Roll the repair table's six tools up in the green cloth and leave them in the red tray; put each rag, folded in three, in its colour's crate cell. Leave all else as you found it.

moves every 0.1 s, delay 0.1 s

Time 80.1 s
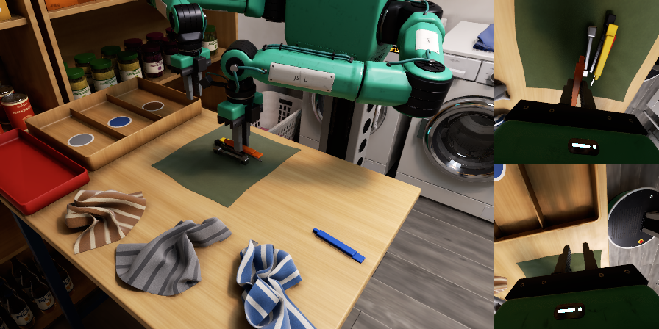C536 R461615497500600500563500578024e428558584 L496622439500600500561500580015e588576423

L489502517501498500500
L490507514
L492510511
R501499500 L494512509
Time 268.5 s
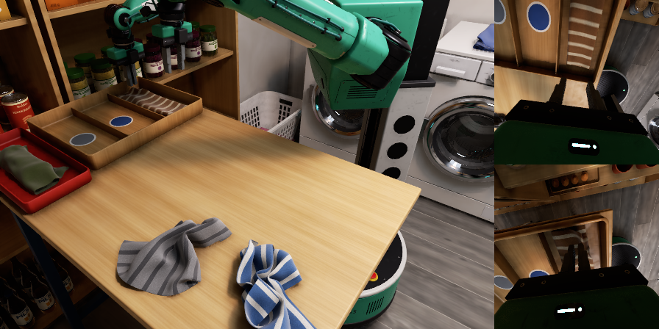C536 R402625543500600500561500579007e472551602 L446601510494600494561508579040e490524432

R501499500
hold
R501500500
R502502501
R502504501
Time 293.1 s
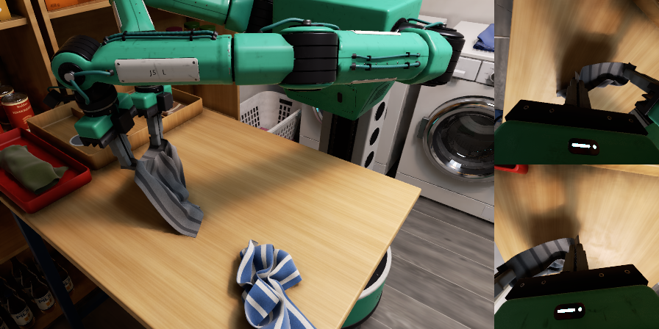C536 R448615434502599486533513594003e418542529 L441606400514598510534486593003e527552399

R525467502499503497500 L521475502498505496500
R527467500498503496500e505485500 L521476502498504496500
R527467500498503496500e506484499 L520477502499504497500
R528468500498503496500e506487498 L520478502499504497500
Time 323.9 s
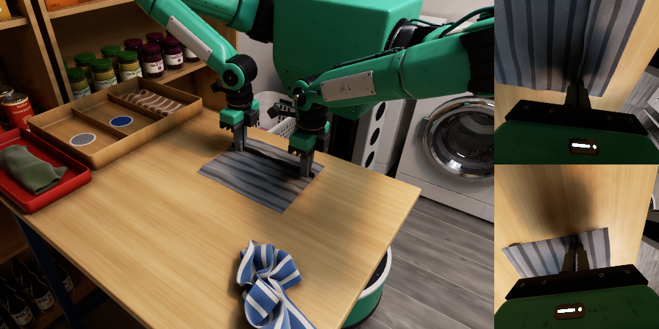C536 R495637460500600500559500581006e429534502 L536637430500600500559500581003e585539364

R499502499
R499503499500500500500
hold
hold
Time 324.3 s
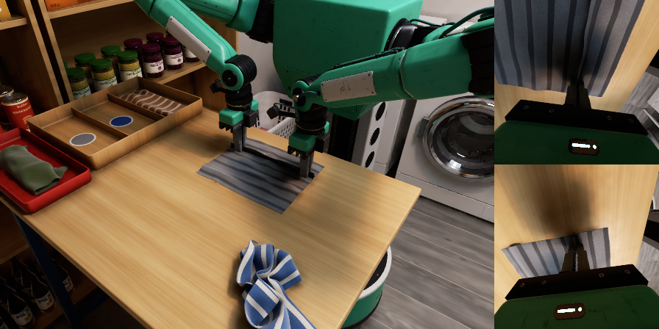C536 R495637459500600500559500581006e429534502 L536637430500600500559500581003e585539364

R499497499 L499497499
R498491498500499500500 L498491498
R498485498500499500495 L498484498500499501500
R498481498 L498480498
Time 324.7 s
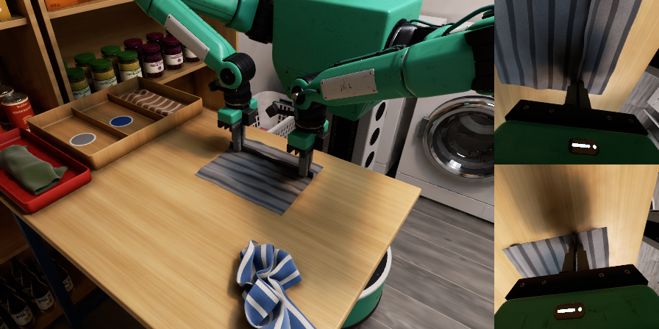C536 R494635458500600500558499581005e429533503 L535635429500600500558500581003e586538364

R498480497499499500500 L497479498
R496479496 L497479497499499500500
R494478494500499500500e502489511 L496477495e511487503
R493476493500499500500 L495476494500499500500e512487503
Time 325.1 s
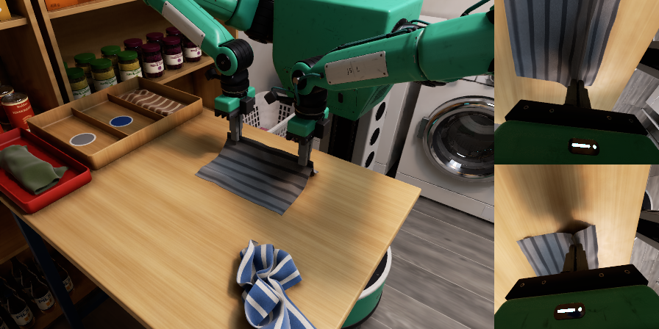C536 R493626456500600500557500582002e429529508 L534626428499600500557501582003e591533365

R492473491500498500500 L493474493500498500500e511489503
R489472489 L492473492500498500500e511490503
R487471487500498500500 L490472492500498500500
R487471487500498500500 L489471491500498500500
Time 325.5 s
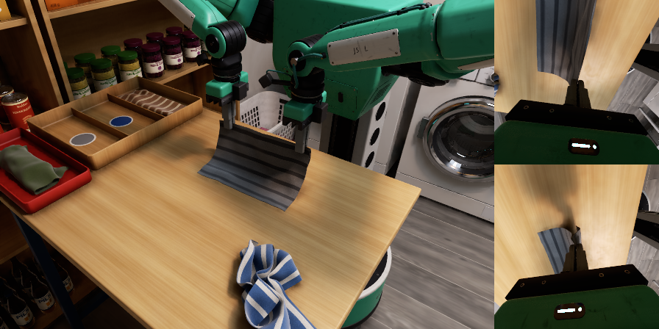C536 R488614452501600500555500583002e429524513 L531614424499600500555501583003e596528367

R488471487500498501500 L489471489500498500500
R488472486500498501500 L489472488500498500500
R487471484500497500500 L488472488500497500500e505491505
R485471483500497500500 L487471488500497500500
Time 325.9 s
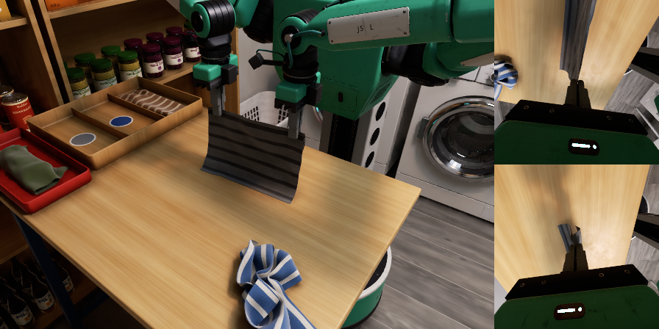C536 R483601445500600500552500585002e430522517 L525601419499600500552500585003e600524368

R483472483500497500500e504495499 L487470488500497500500
R483472482500497500500 L487471487500497500500
R485473482500497501500 L488473487499497500500
R486475483500497501500 L488474489499497500500
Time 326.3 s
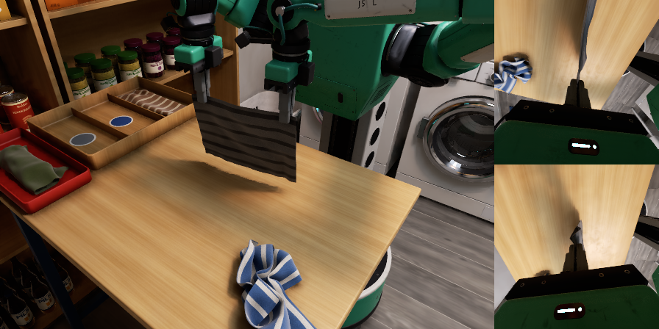C536 R475589437501600500548500588002e431520518 L520589412500600500548500588003e602521371

R489480487500497500500 L491479491500497500500e497493504
R493485492 L494484494
R497492497 L497491497
hold
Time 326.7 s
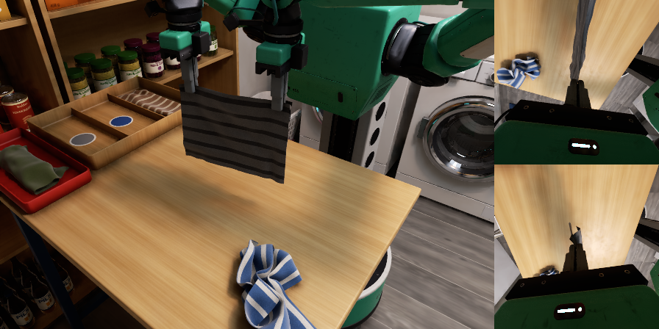C536 R471581431500600500545500589002e432518515 L516580409500600500546500589003e601518372

R500500500
hold
hold
R501499501
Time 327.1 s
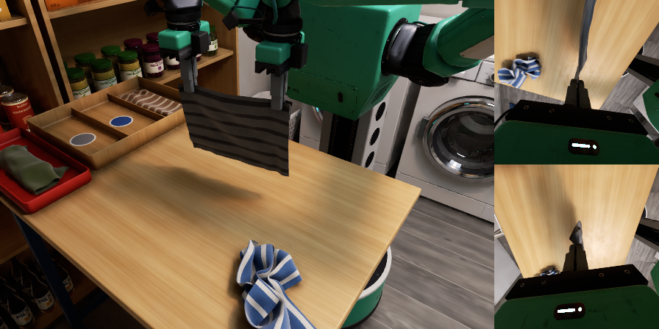C536 R471581431500600500545500589002e432518515 L516580408500600500546500589003e601518372

hold
R501499502
hold
hold
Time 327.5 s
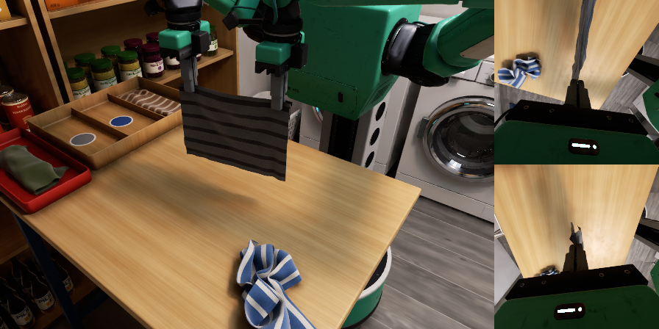C536 R471581431500600500545500589002e432518515 L516580408500600500546500589003e601518372

hold
hold
hold
hold
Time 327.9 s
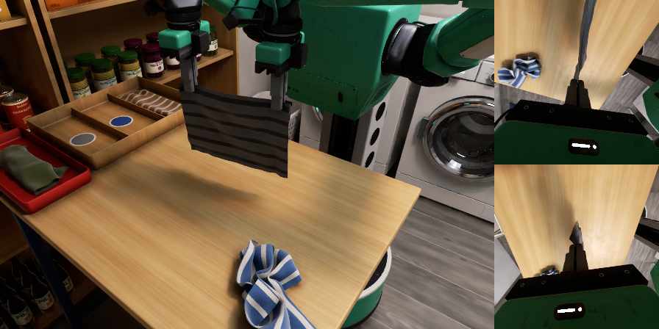C536 R471581431500600500545500589002e432518516 L516580408500600500546500589003e601518372

hold
hold
hold
hold
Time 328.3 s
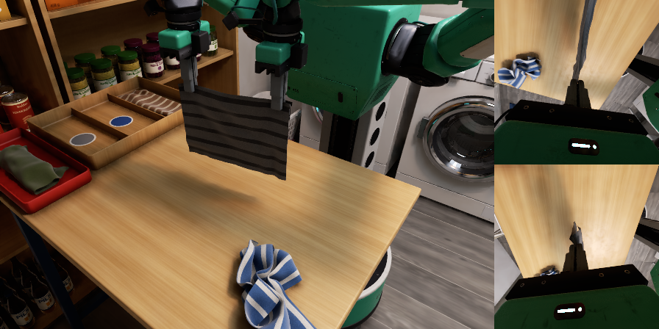C536 R471581431500600500545500589002e432518516 L516580408500600500546500589003e601518372

hold
hold
hold
hold
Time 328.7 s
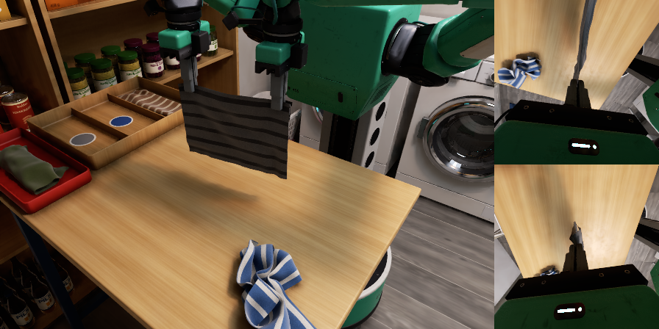C536 R471581431500600500545500589002e432518516 L516580408500600500546500589003e601518372

hold
hold
hold
hold
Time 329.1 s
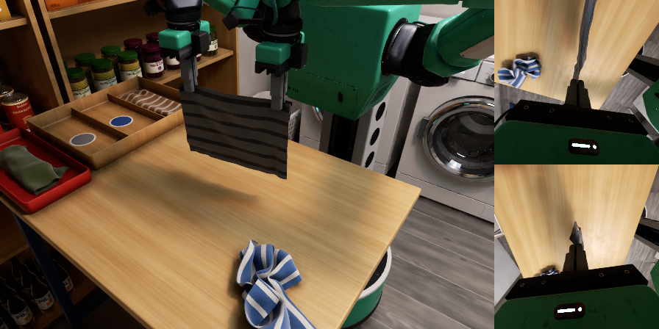C536 R471581431500600500545500589002e432518516 L516580408500600500546500589003e601518372

hold
B500500497
B500501487
B501502473
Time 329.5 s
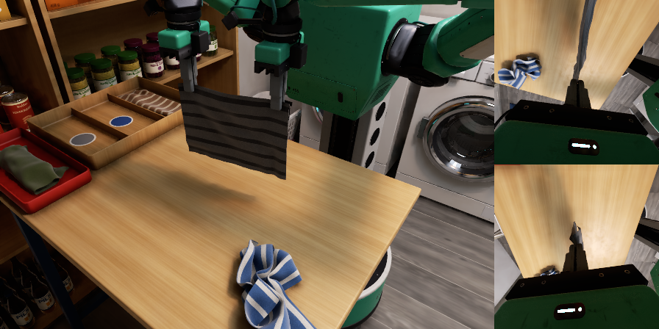C536 R470581432500600500546500589002e432518516 L515580409500600500546500589003e601518372

B501503458
B501504446
B501505438
B502505433
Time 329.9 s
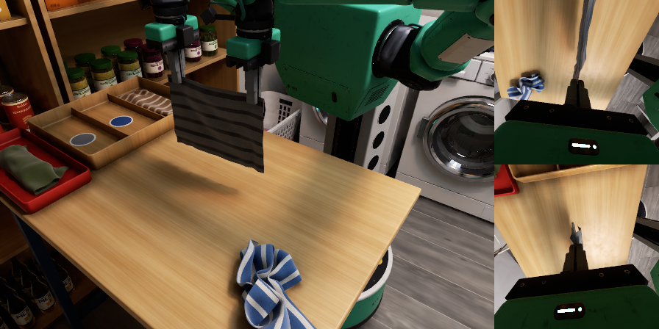C536 R461581446500600500558500581002e435518532 L502580416500600500558500581003e585518369

B502505430
B502505432
B501504437
B501504446
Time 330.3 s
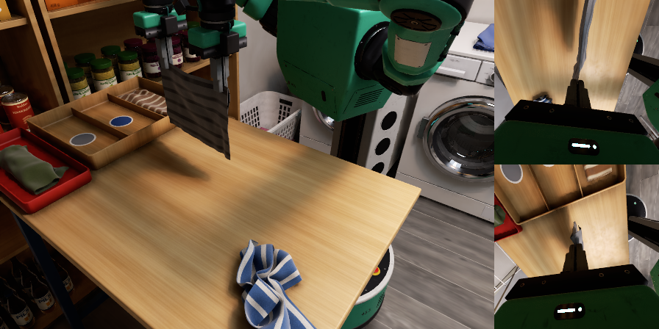C536 R451581468500600500574500568002e443518557 L485580431500600500574500567003e556518367

B501503459
B501502473
R501499499 B500501488
hold
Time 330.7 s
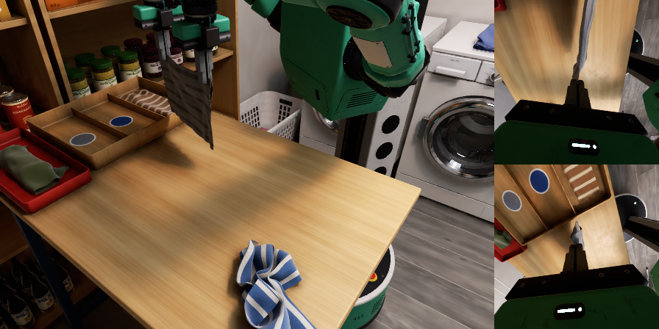C536 R447581481500600500581500559002e451518573 L477580440500600500581500559003e538518369

hold
hold
hold
hold
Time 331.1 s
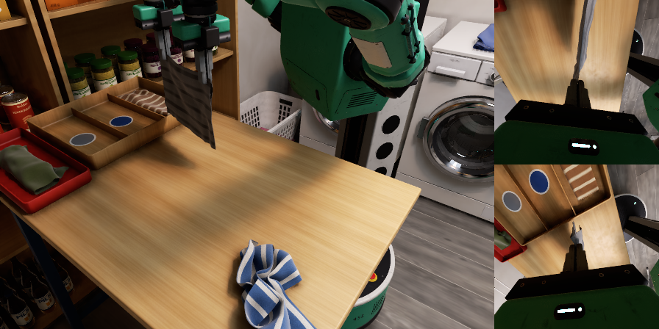C536 R448581480500600500581500559002e451518573 L478580440500600500581500559003e537518369

hold
hold
R491499502500499500500 L492499503500499500500
R480499503499498501500 L483500507499498501500
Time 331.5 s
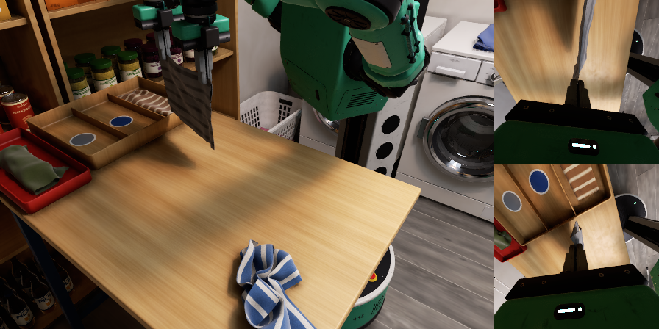C536 R447581480500600500580500559002e451518573 L477580440500600500581500559003e538518369

R472500506499498501500 L476501509499497501500
R468500508499497501500 L472501509499497501500
R467501507499496501500 L473501509499497501500e479499517
R468502506500496501500 L474502509499496501500e480499518
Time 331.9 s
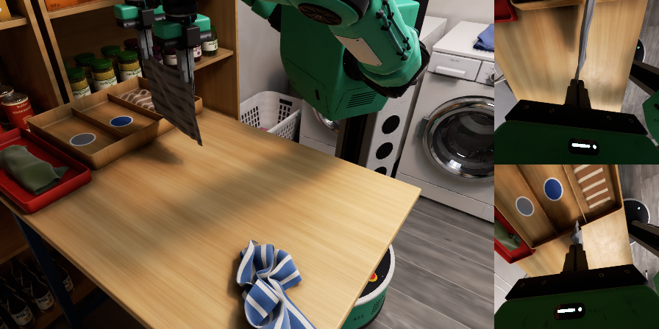C536 R434581483500600499578501563002e449522575 L466581443499600499578501563003e530518374

R471501505500497501500 L475502509500496501500e480501518
R472500504499497502500 L475501509500497501500
R473499504499497502500 L475500508499497501500
R473500505499497501500e497505496 L476500508499497501500
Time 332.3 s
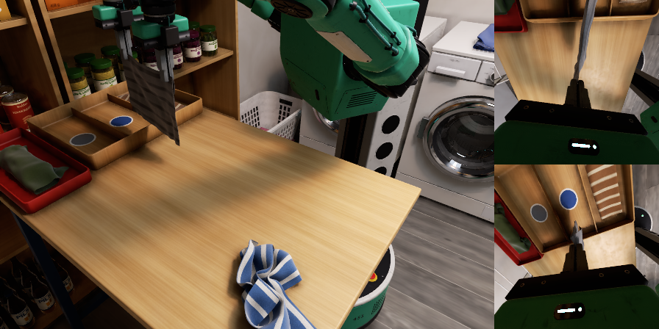C536 R420582484498600498574503567002e447526575 L454582447498600498574502567003e521517382

R471500504499497501500 L476501509500497502500
R471500503499497501500 L476501509500497502500
R471501504500497501500 L475501508499497501500
R471501504500497502500 L474501508499497501500e482503521
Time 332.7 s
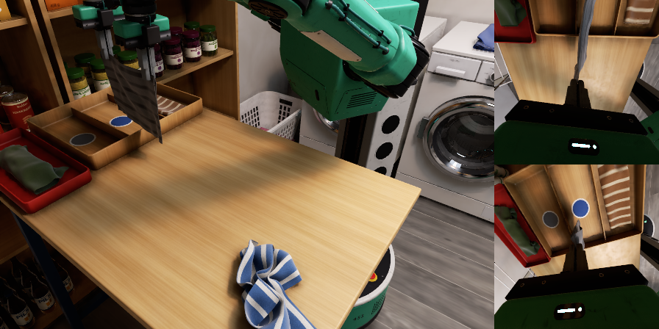C536 R407583486498600496571504570002e446528574 L442583451497600497571504570003e514519389

R471500504499497502500 L475500508499497501500
R471500505499497502500 L475500508499497501500
R471501505500497501500 L475500508500497502500
R471500505500497501500 L475500507500497502500
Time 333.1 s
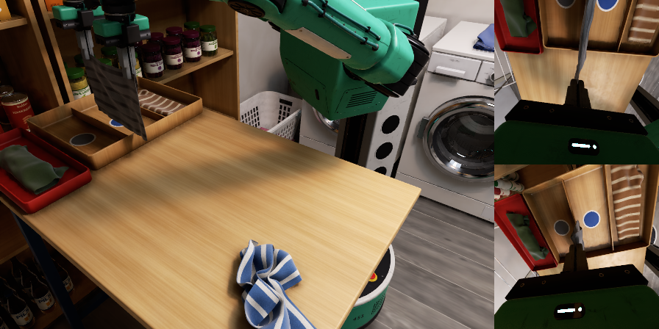C536 R393583488496600495567506574002e443532571 L430583454497600496568505574003e506521398

R470500505499497502500 L474501507499496501500
R468499505499496502500 L472502509499496501500e482510529
R468500504499496501500 L471501510499497502500
R469500503499497502500 L472500509499497502500
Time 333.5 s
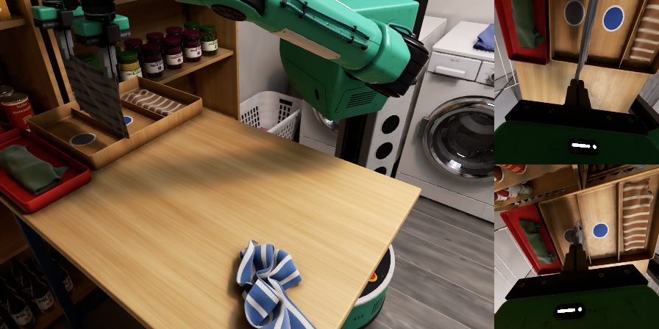C536 R378584490496600494563507577002e441535566 L417584458496600495563507577003e499525408

R474500503500497502500 L477500507500497501500
R481498503 L483499506500497501500
R491498502500499501500 L492499503
hold
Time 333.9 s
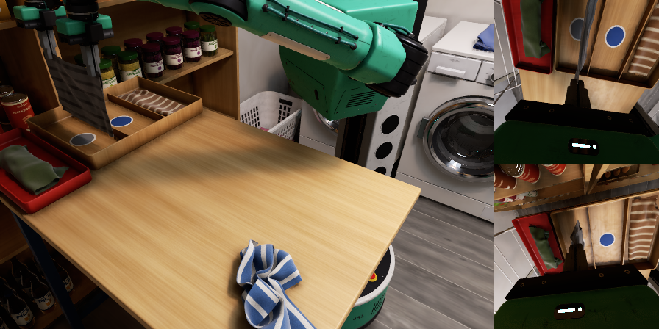C536 R367584491495600493561508579002e440539558 L407584461495600494560508580003e493529419

hold
L501498499500500501500
L501499499
hold
